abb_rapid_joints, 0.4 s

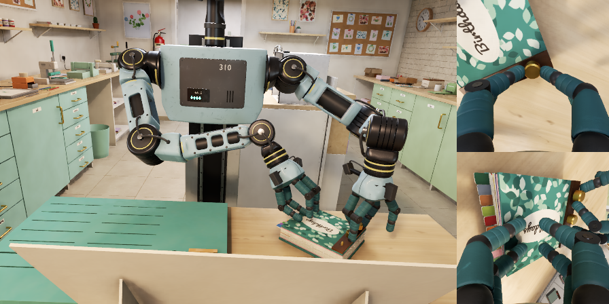R joints 45 -10 -76 87 21 -71 34, 395 249 59, 40 51 -76, 47 60 65, 14, tips 19 -15 131, 19 15 131, -19 15 131, -19 -15 131. L joints 29 58 -25 101 -116 102 136, 454 369 59, 0 0 -100, -39 92 0, 15, tips 18 15 131, 19 -16 131, -19 -56 131, -19 56 131. Torso joints 684. Base. Camera 1062 39 441, -94 2 -33, 0 100 4
T_ROB_R: MoveAbsJ [44.7,-10.2,-75.8,87.2,20.6,-71.0,33.5], vmax, fine, tool0;
T_ROB_R: g_MoveTo 14.3;
T_ROB_R: Set_thumb [18.6,-15.3,130.6];
T_ROB_R: Set_index [18.6,15.1,131.0];
T_ROB_R: Set_middle [-18.6,15.2,131.1];
T_ROB_R: Set_ring [-18.6,-15.1,130.8];
T_ROB_L: MoveAbsJ [28.6,57.9,-24.7,101.3,-116.5,102.1,136.0], vmax, fine, tool0;
T_ROB_L: g_MoveTo 15.0;
T_ROB_L: Set_thumb [18.4,14.9,131.0];
T_ROB_L: Set_index [18.6,-16.2,131.2];
T_ROB_L: Set_middle [-18.6,-56.0,130.7];
T_ROB_L: Set_ring [-18.6,56.1,131.0];
Set_torso [683.7];
Set_base [0.0,0.0,0.0];

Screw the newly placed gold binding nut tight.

T_ROB_R: MoveAbsJ [44.3,-10.1,-76.2,86.2,20.6,-70.1,33.3], vmax, fine, tool0;
T_ROB_R: g_MoveTo 28.5;
T_ROB_R: Set_thumb [18.6,-29.3,134.6];
T_ROB_R: Set_index [18.6,14.7,131.2];
T_ROB_R: Set_middle [-18.6,14.9,131.5];
T_ROB_R: Set_ring [-18.6,-32.7,134.8];
T_ROB_L: MoveAbsJ [32.6,59.5,-30.8,102.0,-113.9,100.1,95.2], vmax, fine, tool0;
T_ROB_L: g_MoveTo 0.3;
T_ROB_L: Set_thumb [18.2,9.4,129.2];
T_ROB_L: Set_index [18.6,-10.3,129.2];
T_ROB_L: Set_middle [-18.6,-56.5,130.6];
T_ROB_L: Set_ring [-18.6,56.3,130.9];
Set_base [0.1,0.1,0.0];
